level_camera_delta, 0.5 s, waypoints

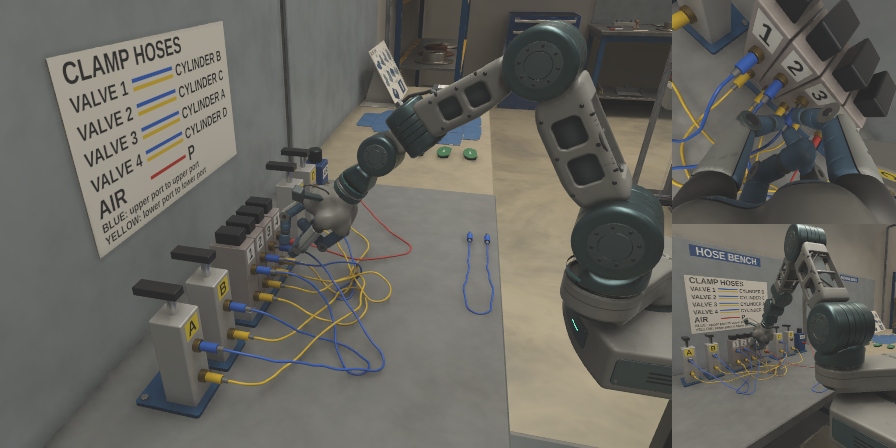R -80 490 839, -60 79 14, 23 0 97, 3, tips 0 -12 158, 26 0 159, 0 10 158, 23 0 99. Base. Camera 606, 0 46 89, 100 1 0

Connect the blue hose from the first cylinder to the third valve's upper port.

R495500501500500500497t500502498i496500497m500497498r500500500 B500500500
